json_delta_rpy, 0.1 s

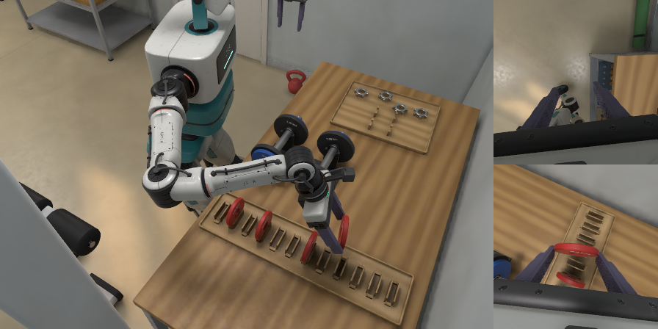R 561 -461 152, 46 0 -89, 0 -100 0, 88. L 270 480 158, 0 0 -100, 98 -17 0, 75. Base. Camera 470 -989 988, -17 63 -76, 97 25 -1

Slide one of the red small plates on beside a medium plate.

{"right": {"position": {"x": -6.3, "y": 5.8, "z": 0.0}, "rotation": {"roll": 0.0, "pitch": -0.3, "yaw": 3.7}, "grip": 0.61}}
